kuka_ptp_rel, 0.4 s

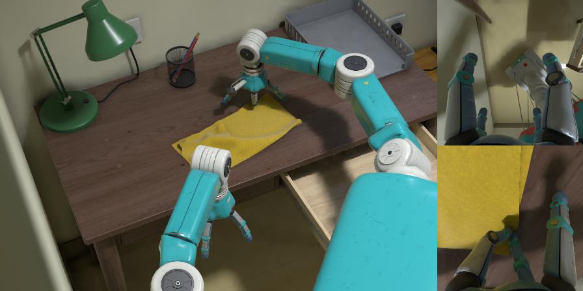R joints 63 75 -53 58 -96 87 -115, 527 -607 777, 2 -8 -100, 36 -93 9, 0, tips 0 -6 125, 85 0 117, 0 3 127, -85 0 117. L joints 108 19 -68 82 -79 96 -3, 415 -55 904, 0 0 -100, 0 -100 0, 126, tips 0 73 123, 73 0 123, 0 -73 123, -73 0 123. Torso joints 281. Camera -19 838 2197, 29 -63 -72, -93 -37 -6

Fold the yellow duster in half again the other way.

R: PTP_REL {A1 -0.58, A2 2.14, A3 0.37, A4 1.61, A5 0.38, A6 0.54, A7 2.38}
R: SET_index({index_x -1.3, index_y 0.0, index_z 1.1})
R: SET_ring({ring_x 2.3, ring_y 0.0, ring_z 0.9})
